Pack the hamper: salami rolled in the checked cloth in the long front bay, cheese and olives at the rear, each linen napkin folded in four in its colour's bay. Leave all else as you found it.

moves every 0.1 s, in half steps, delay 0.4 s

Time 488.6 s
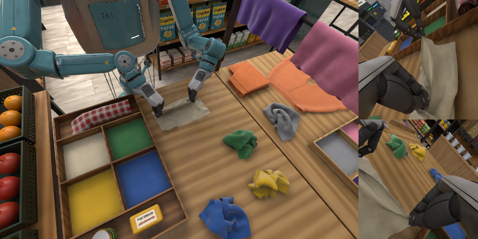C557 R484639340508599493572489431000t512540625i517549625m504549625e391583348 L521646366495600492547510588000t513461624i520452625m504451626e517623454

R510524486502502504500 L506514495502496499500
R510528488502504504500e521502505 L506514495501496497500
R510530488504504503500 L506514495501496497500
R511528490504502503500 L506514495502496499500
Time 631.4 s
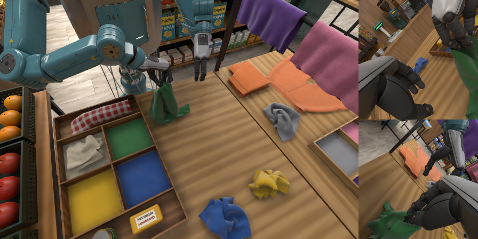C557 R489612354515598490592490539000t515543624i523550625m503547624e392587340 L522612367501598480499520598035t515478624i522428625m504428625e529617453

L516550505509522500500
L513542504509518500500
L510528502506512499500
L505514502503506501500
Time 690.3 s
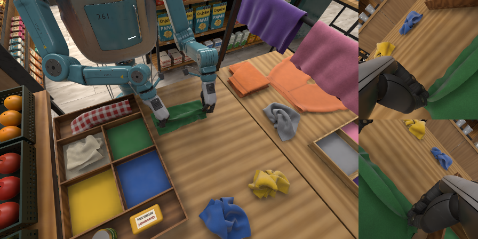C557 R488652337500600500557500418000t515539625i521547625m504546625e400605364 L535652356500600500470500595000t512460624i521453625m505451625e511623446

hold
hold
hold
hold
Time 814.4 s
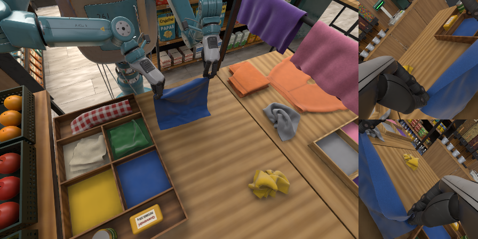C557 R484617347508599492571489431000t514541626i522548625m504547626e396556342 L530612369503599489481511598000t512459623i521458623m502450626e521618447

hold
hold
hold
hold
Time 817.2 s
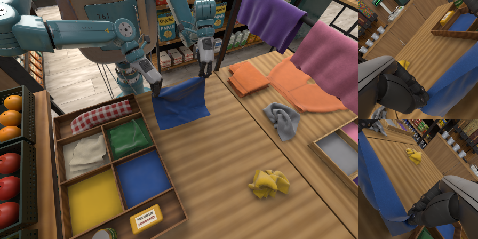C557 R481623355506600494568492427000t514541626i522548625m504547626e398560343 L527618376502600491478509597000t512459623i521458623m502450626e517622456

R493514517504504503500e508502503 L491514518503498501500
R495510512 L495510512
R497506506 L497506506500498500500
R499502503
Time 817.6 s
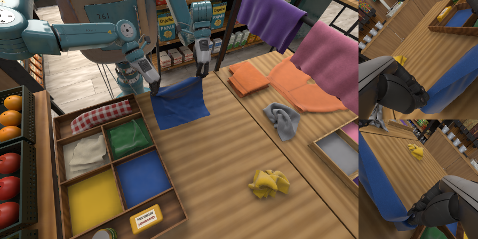C557 R479627359504600495565494424000t514541626i522548625m504547626e400562344 L525622381502600494476506597000t512459623i521458623m502450626e515624460

L500500500
hold
hold
hold
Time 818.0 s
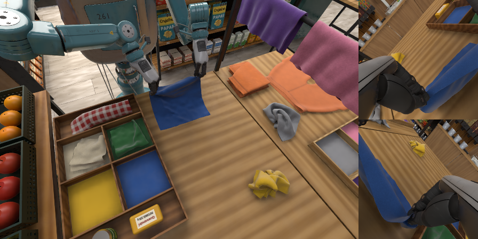C557 R478629362503600497564495423000t514541626i522548625m504547626e400563344 L524624383501600495475505597000t512459623i521458623m502450626e514624463

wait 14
R500506500500502500500 L501506497
R500514500 L503514496
R500520500500504500500 L505522493503500501500
R500524500501504502500 L508526489
R502524499501504502500 L509526486e492504497
R502524499500504500500 L509524486503500501500e493504495
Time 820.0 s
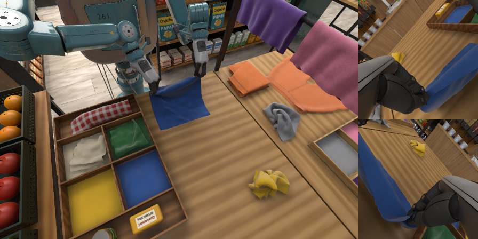C557 R478630362503600497563495423000t514541626i522548625m504547626e401564344 L524625383501600495474505597000t512459623i521458623m502450626e514624463

R501520497500504500500 L511520483
R502518495501504502500 L513518477502500499500
R504516491501504502500 L512516476503500501500
R508514485503504501500 L514514475503500501500
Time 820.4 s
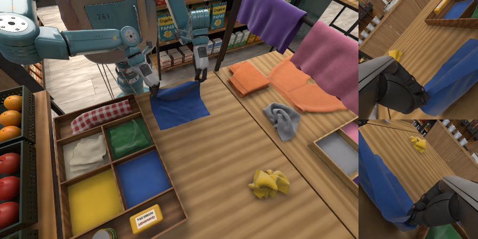C557 R478635362502600497561496421000t514541626i522549625m504547626e402567345 L525630380501600497475504597000t512459623i521458623m502450626e513625463

R509512479503504501500 L514514475
R510512477503502501500 L514514475502500499500
R510512477503502501500e505498502 L512516476
R509514479501504502500 L510518477
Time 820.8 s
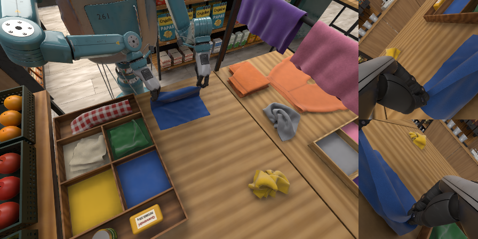C557 R479638360501600497559497419000t515541626i522549625m504547626e403570346 L528634376500600499475501597000t512459623i521458623m502450626e514624459

R509514482501504502500 L509520477
R508516485 L510520477
R508516485500502500500 L509520479
R508518485500504500500 L510522481500500500500
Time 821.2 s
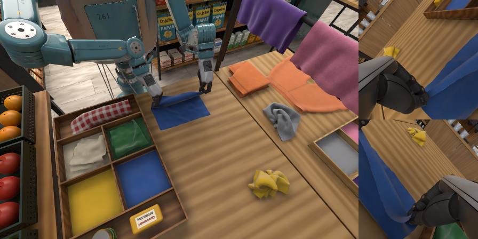C557 R481641355500600499557499418000t515542626i522549625m504547626e403570346 L531637370500600500475500597000t512459623i521458623m502450626e514624455

R508518485 L509524482
R507518487 L508524485
R503520489 L507524487
R504522491 L505526488
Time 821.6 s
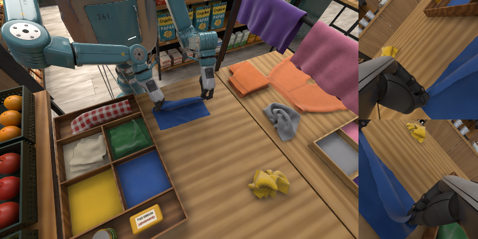C557 R483645352500600500555500417000t515542626i522549625m504547626e405572347 L533642366500600500475500597000t512459623i521458623m502450626e514623453

R504522491500502500500 L503528489
R503522492 L504528491
R502518495 L503524494
R501514497 L501518497
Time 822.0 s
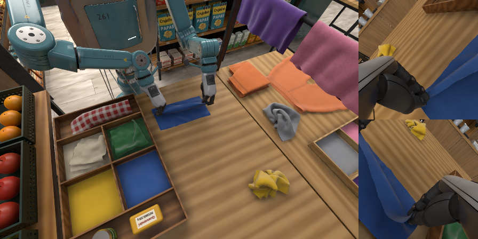C557 R484649349500600500554500416000t515542626i522549625m504547626e405575348 L535647362500600500475500597000t512459623i521458623m502450626e514623451

L499510498
L500504500
R500500500
hold
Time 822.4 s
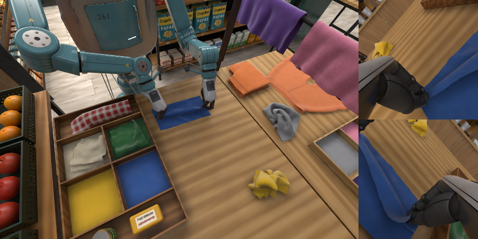C557 R485653348500600500554500416000t515542626i522549625m504547626e406577349 L535653361500600500475500597000t512459623i521458623m502450626e513623451

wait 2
R503500496t503525489i498485493m501495496 L501500497t506481492i499508496m502507496
R503502494t502507496i500502500m500508499 L503500494t504496497i500493501m502496498
R504502491t501489499i501515501m500518500 L504502491t504513501i501478503m501485500
R504500491t501481499i501519500m500522501e504494500 L503502492t504517501i501475502m501482500
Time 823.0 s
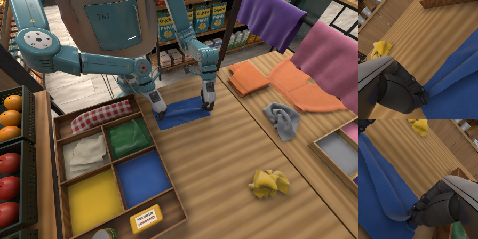C557 R485654348500600500554500416000t515542626i522549625m504547626e406578349 L535654361500600500475500597000t512459623i521458623m502450626e513624451

R504500491t501479500i500519499m500516500e504492500 L503502492t504516502i501480502m501486500
R503500492499498498500t500488500i500510499 L503500492i500491500
R503500494t500497500i500503500m500502500 L503500492t500503500m500499499
R503500492500500500500 L503500492
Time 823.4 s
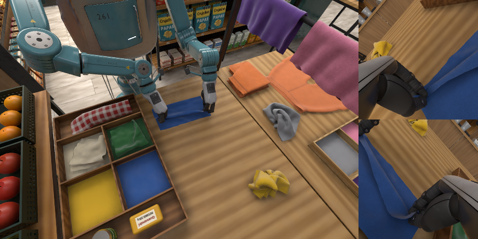C557 R485654346500600500554500416014t515534624i522561626m504563626e406577350 L536654359500600500475500597015t514468624i521439625m504437626e513623450

hold
R502500499
hold
hold
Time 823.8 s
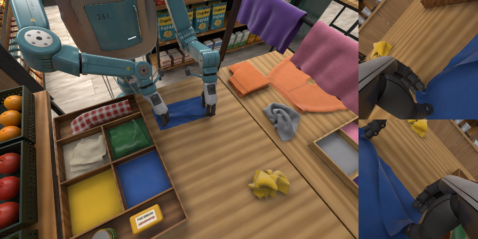C557 R486654344500600500554500416033t515523624i521571625m504571626e407577350 L537654357500600500475500597030t515476624i521431625m504431625e514623448

R501494493 L503494496
R501486488 L505488493
R502482487 L507486492498500501500
R502484490 L506486495
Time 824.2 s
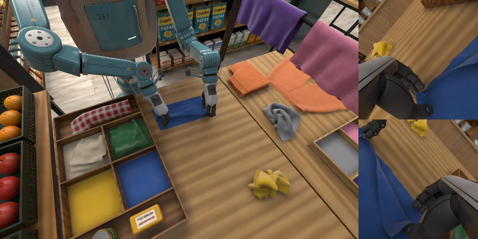C557 R486654344500600500554500416033t515523624i521571626m504571626e407577350 L537654357500600500475500597030t515476624i521430625m504431625e514623448

R501490493 L504492495
hold
L500500500
hold
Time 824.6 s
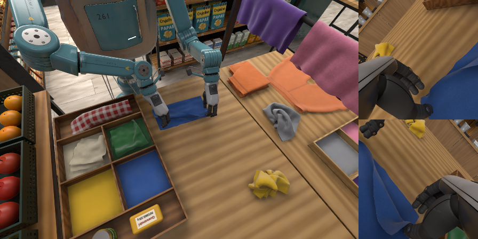C557 R487651342500600500554500416033t515523624i521571626m504571626e406575349 L538652356500600500475500597030t515476624i521430625m504431625e514622447

hold
hold
R499490503500494500500t500497500i500503500m500503500 L500494500
R500478504500488500500t500492500i500508500m500508500 L499488503500502500500
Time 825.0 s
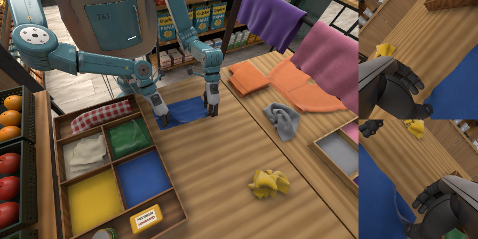C557 R487650342500600500554500416033t515523624i521571626m504571626e406575349 L538651356500600499475501597030t515476624i521430625m504431625e515621446

R498464505500480500500t500486500i500513500m500513500 L498480505500504500500
R499458507500474500500t500483500i500516500m500516500 L497476506
R498460510500472500500t500484500i500516500m500516500e481464485 L497474506501504502500
R498470510501472502500t500489500e485468488 L495476507503506501500
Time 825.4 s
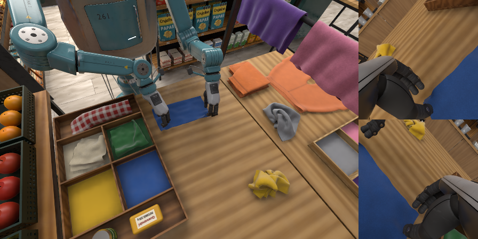C557 R487649342500600500557500418036t515522624i521572626m504572626e406574348 L538650356500600499475501597030t515476624i521430625m504431625e515621446

R499482512501470502500e484478490 L496482509502506499500
R499492512502470499500e485486492 L496486509500504500500
R498498514502470499500 L497492511500504500500
R499500516500468500500 L495496512500504500500
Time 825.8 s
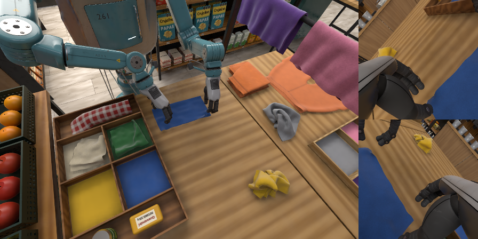C557 R486641344500600500571500430074t515503625i521592626m504592626e402568345 L537645357499600500478500597030t515476624i521430625m504431625e516621446

R502502517500468500500 L492500515500504500500
R503500519500468500500 L490500516500506500500
R503500519500470500500 L490502519500506500500
R504500521500470500500 L491504521500506500500
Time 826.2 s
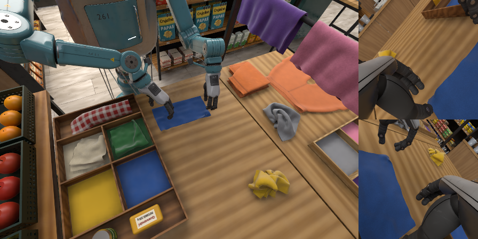C557 R486639347500600500587500450081t515499624i521594626m504594626e398564343 L536642360500600500482500598030t515476624i521430625m504431625e518621448

R506502520502468499500e507482501 L489506522501506502500
R507500521502468499500 L488504520501506502500
R504502521500468500500 L488506520500506500500
R502502521501468502500e508494503 L489506517500506500500
